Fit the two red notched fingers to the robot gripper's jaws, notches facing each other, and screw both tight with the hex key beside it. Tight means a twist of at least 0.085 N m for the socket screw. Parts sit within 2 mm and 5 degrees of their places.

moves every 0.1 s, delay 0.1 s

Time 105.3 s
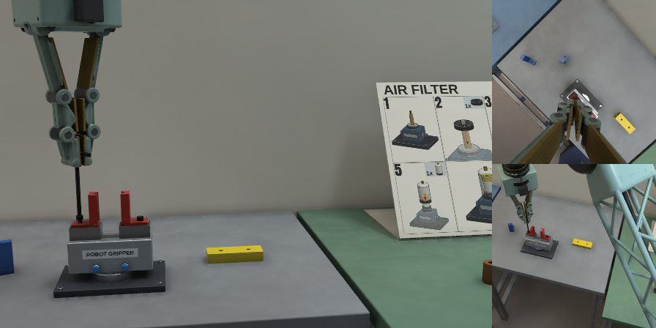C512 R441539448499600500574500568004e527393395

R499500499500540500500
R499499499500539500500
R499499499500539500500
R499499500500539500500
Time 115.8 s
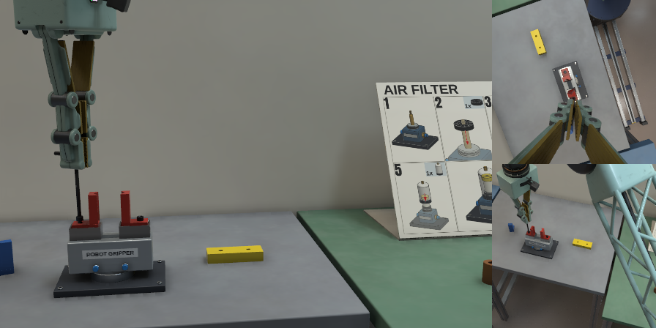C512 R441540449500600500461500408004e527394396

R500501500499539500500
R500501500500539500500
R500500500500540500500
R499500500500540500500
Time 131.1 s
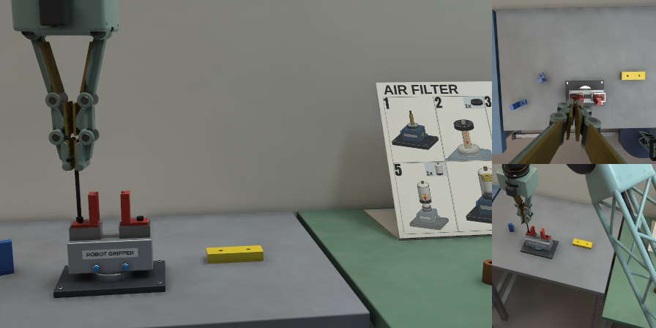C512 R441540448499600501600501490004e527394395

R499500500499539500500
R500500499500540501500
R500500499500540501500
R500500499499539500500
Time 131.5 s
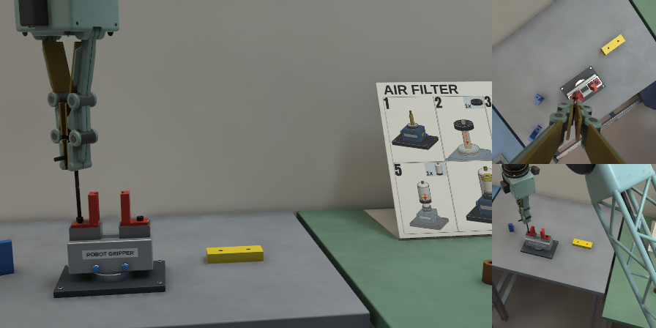C512 R441540448500600501576501435004e526394395

R499500500499539500500
R499500500499540500500
R500500500500539500500
R500500500500539501500
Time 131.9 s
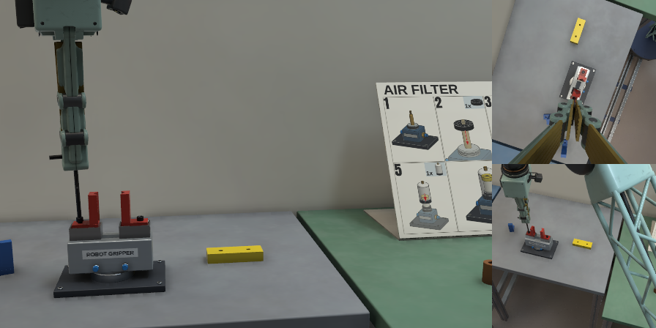C512 R441540448501600501526500403004e526394396

R500500500500540501500
R500500501499540500500
R499500501499539500500
R500501500500539500500
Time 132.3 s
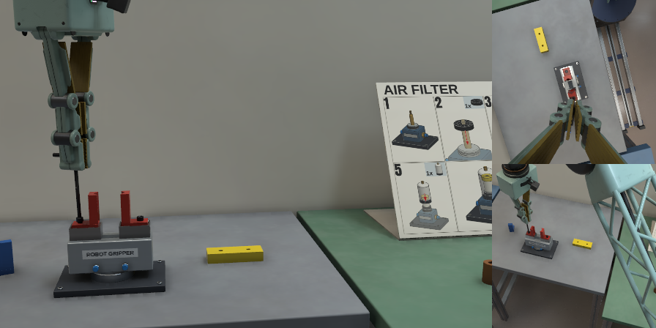C512 R441540449501600500467500406004e526394396

R500500500500539501500
R500500500500539500500
R500500501499540500500
R500500501499539500500
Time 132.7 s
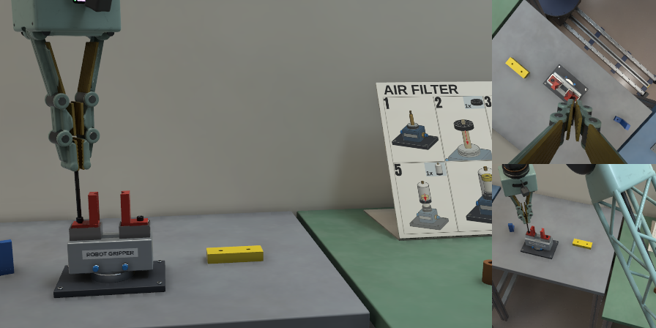C512 R441540449501600500415501448004e526394396

R500500500500539500500
R500500500500539500500
R500500500500539500500
R500500500500539501500
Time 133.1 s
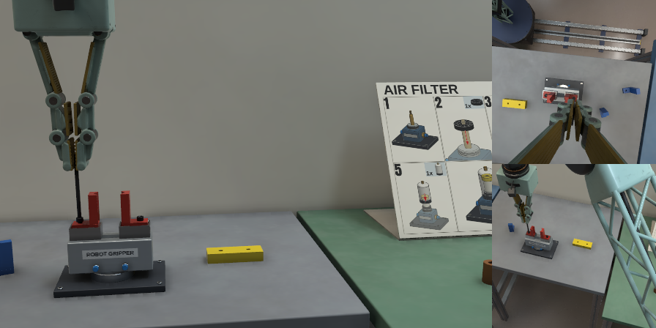C512 R441540449501600500400501497004e526394396

R499500500500540501500
R499500500500540500500
R499501501499539500500
R500501500499539501500
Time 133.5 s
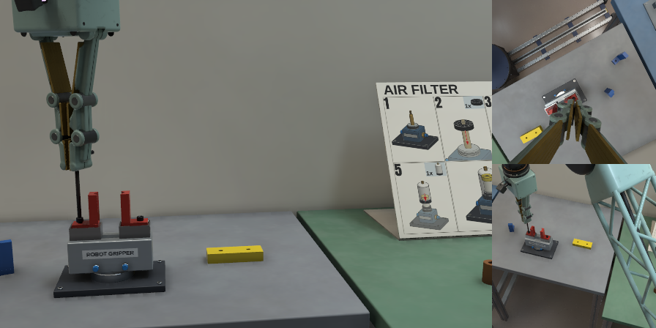C512 R441540449501600499416501555004e526394396

R500501500500540501500
R500501499501540501500
R500501499500539500500
R500501499500539501500
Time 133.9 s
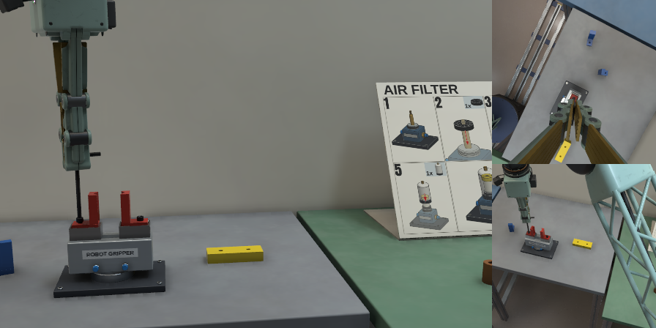C512 R441540449500600499462501593004e526394396

R500500500500539501500
R500500500500540500500
R500500500499537500500
R500498500500521500500
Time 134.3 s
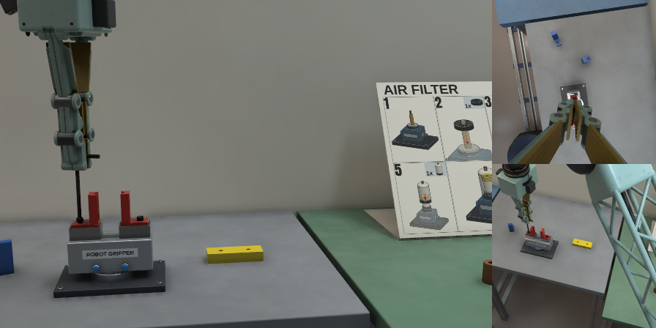C512 R441540449500600499527501596004e526394396

R500495500500500501500
R500494500500480501500
R500496500500466500500
R500499500500461500500
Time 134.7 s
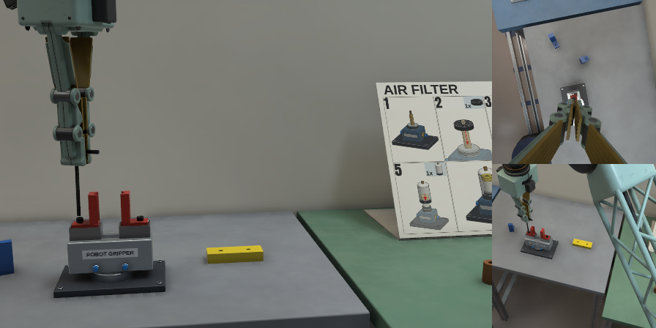C512 R441538449499600499504501600004e527393396

R500500500500460500500
R500500501500460500500
R499500501500460500500
R500500500500460500500
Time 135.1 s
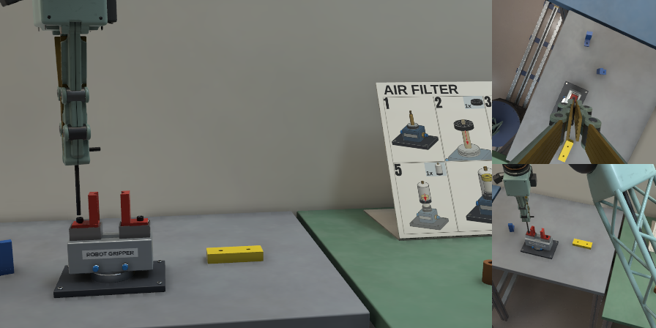C512 R441538449499600499453501588004e527393396

R500500500500460500500
R500500500501460500500
R499500500501460500500
R499500500500460500500
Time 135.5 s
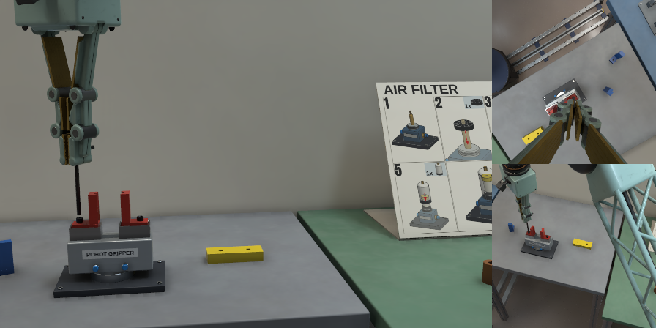C512 R441538449500600500407500538004e527393395

R500500500500459500500
R500501500500459500500
R500500500500460500500
R500500500500460500500
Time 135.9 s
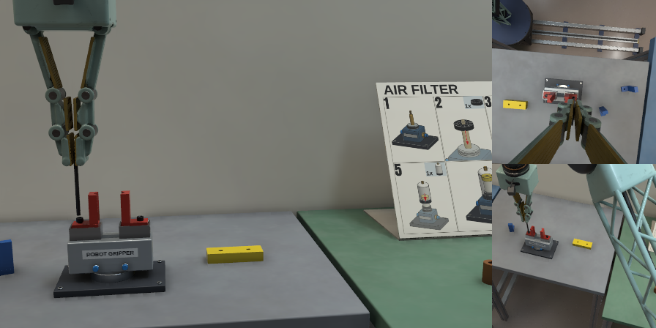C512 R441539449500600500401500484004e527393396

R500500500500459500500
R500500500500459500500
R500500500500460500500
R500500499500460500500
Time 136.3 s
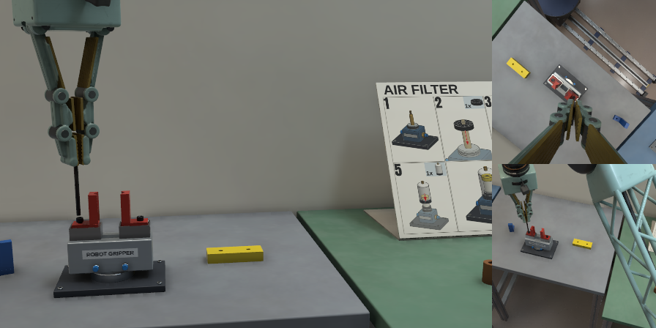C512 R441539449500600500434500425004e527394396

R500499499500459500500
R500499499500459500500
R500500500500460500500
R500500500500460500500
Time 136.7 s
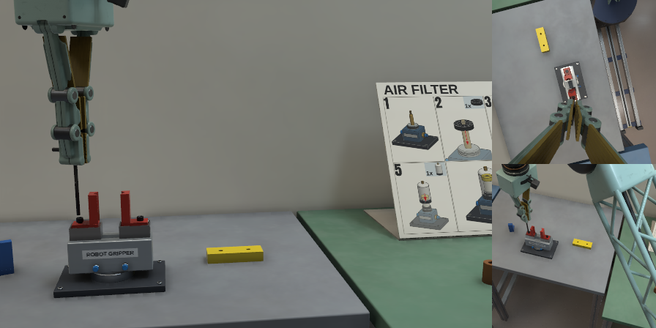C512 R441538449500600500483500401004e527393396

R501500500500459500500
R501499499501459500500
R500500499501459500500
R500500499500459500500
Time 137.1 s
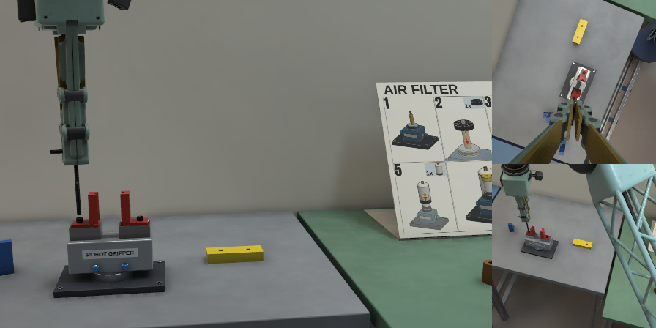C512 R441538448500600501544501410004e527393395

R500501500500460500500
R500500500500460500500
R500500500500460500500
R500500500500459500500
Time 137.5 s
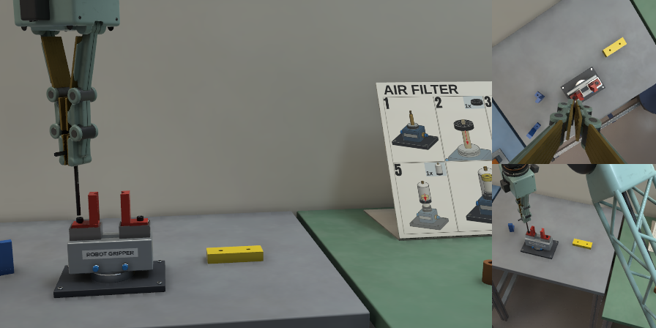C512 R441538448500600501588501452004e527393395

R500501500500459500500
R500501500500459500500
R501501500500464500500
R501500500500479500500
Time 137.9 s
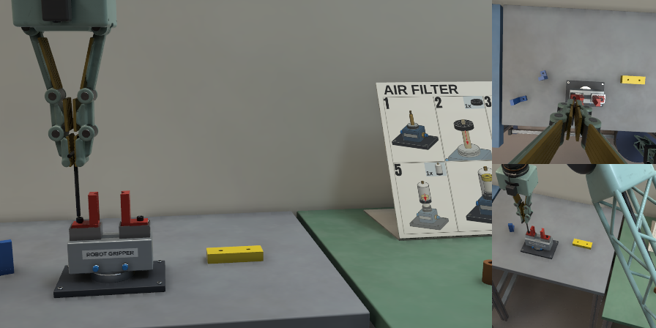C512 R441539448500600501599500512004e527393395

R500500500500493500500
hold
hold
hold
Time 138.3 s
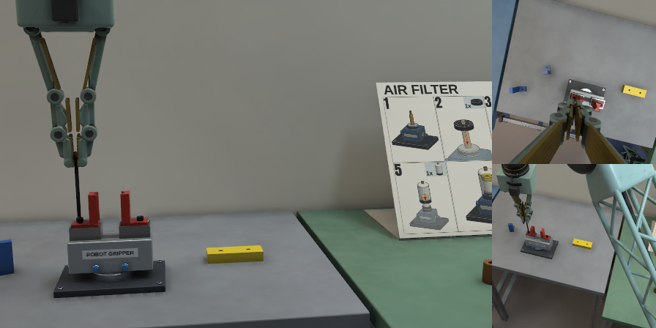C512 R441539448500600500597500524004e527393395

R500502500
R500503500
R500504500
R500504500
hold
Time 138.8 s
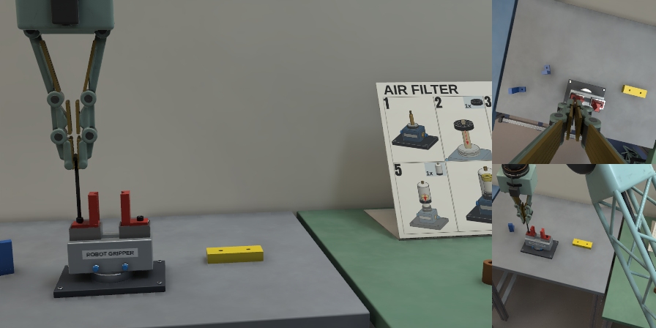C512 R441540448500600501597500524004e527394395

hold
R500501499499516500500
R500501499499533500500
R500501499500540500500
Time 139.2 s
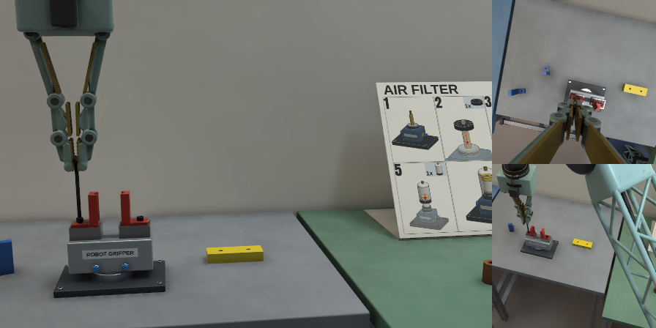C512 R441540448500600501599500514004e526394395

R500501499500540500500
R500500499499540500500
R500500500499540500500
R500500500499540500500
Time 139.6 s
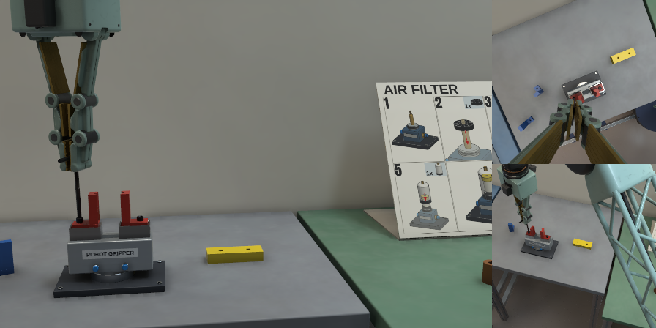C512 R441540448500600501589501455004e526394395

R500501500499539500500
R500501500499539500500
R500501500500540500500
R499501500500540500500
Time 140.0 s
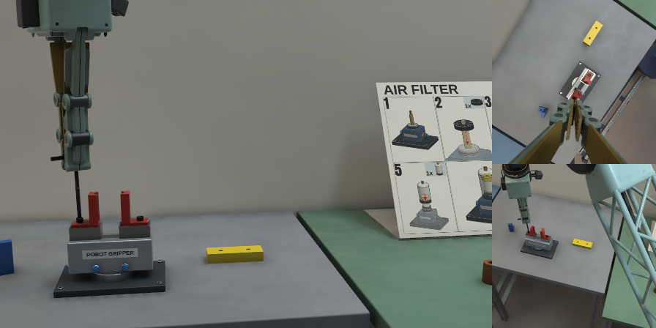C512 R441540448500600501548501412004e527394396

R500501500500539500500
R500501500499539500500
R500501500499540500500
R500501500499540500500
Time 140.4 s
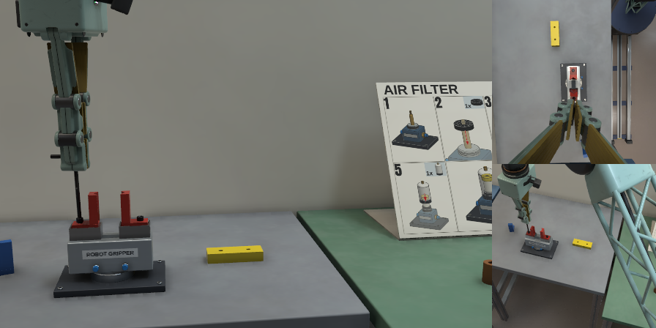C512 R441540449500600501482501402004e526394396

R500501500500540500500
R500501500500539500500
R500501500499539500500
R500501500499540500500
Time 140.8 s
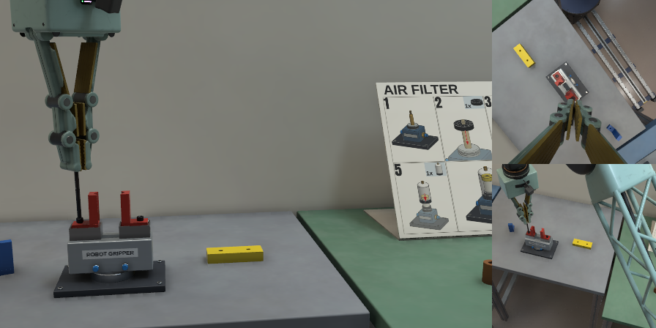C512 R441540449500600501435501424004e526394395

R500501500500540500500
R500501500500539500500
R500501500499539500500
R500501500499540500500
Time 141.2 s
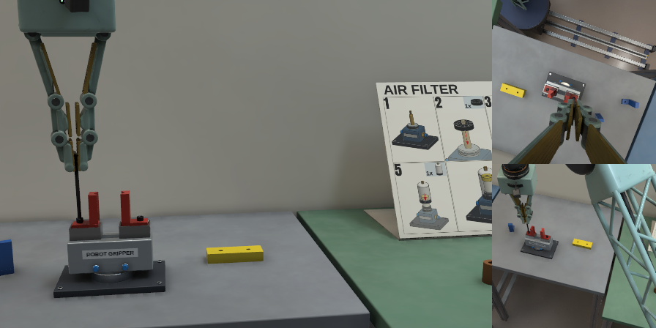C512 R441540449501600501403501475004e526394395

R500501500499540500500
R500501500500540500500
R500501500500540500500
R500501499499539500500
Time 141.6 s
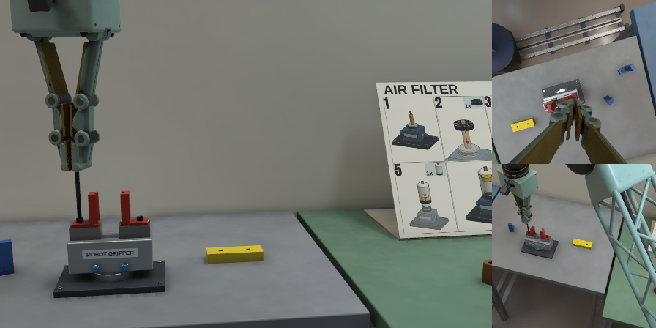C512 R441540449501600500406501535004e526394396

R500501500499539501500
R500501500499540501500
R500501500500540500500
R499501499500540500500
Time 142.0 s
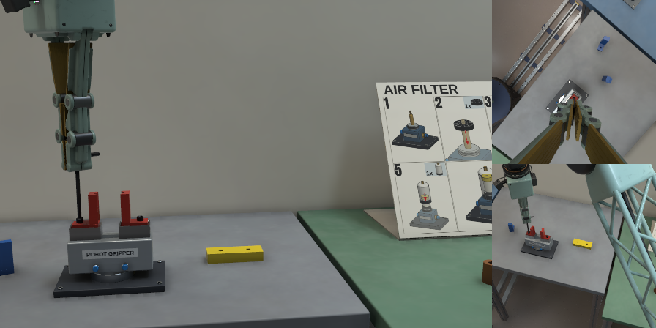C512 R441540449500600499443500582004e527394396

R500501499500539500500
R500501500500539501500
R500501500499540501500
R500501499499538500500
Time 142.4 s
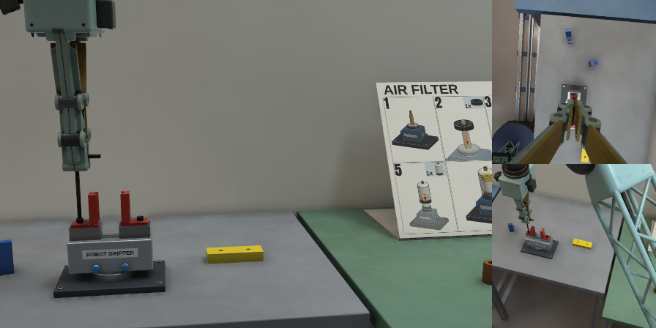C512 R441540448499600500508500600004e527394396

R500498499
R500495499500500500500
R500494500500480500500
R500496500500466500500
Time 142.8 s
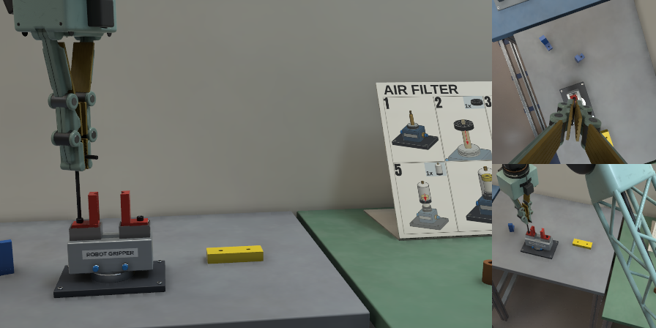C512 R441540448499600500531500595004e527393395

R500499501499460500500
R500499501499460500500
R500500501500460500500
R500500500500459500500
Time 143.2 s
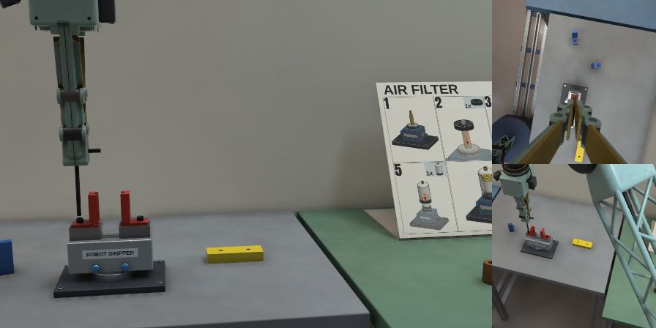C512 R441539448500600499475501597004e527393396

R500500500500459500500
R500500500500460500500
R500501500500460500500
R500500500500459500500
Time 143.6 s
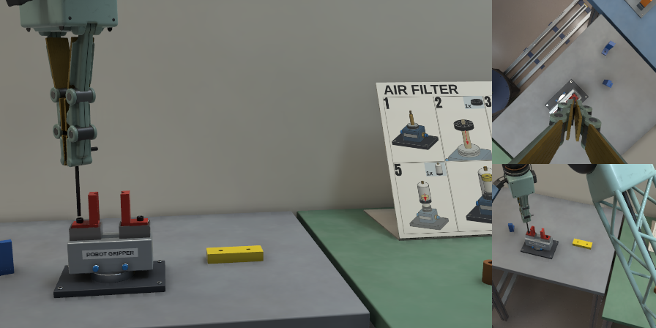C512 R441539449500600499419501558004e527393396

R499500500500459500500
R500500500500460500500
R500500500500460500500
R500500500500460500500
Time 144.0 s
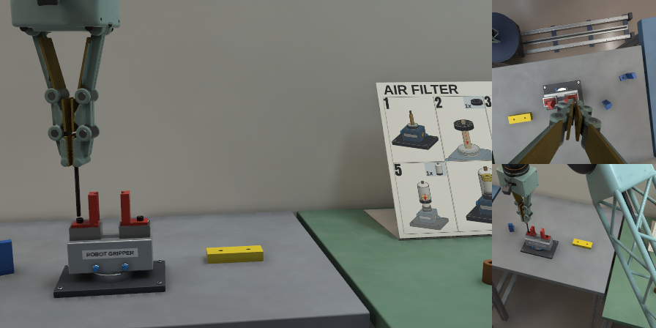C512 R441539449501600499400501508004e527394396

R499499500500459500500
R499500500500459500500
R500500500500459500500
R500500500500460500500
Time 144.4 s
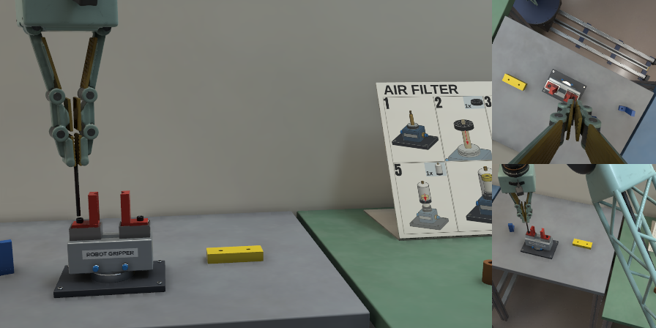C512 R441539449501600500415501448004e527394396

R500499500500460500500
R500499499500459500500
R500500499500459500500
R500500500500460500500
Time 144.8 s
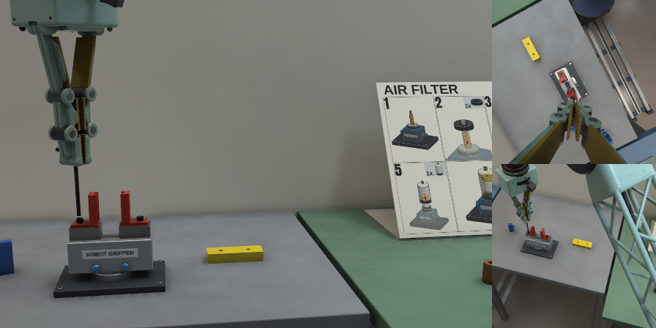C512 R441539448501600500468500405004e527394395

R500500500500460500500
R500500500500459500500
R500500500500459501500
R500500500500460500500
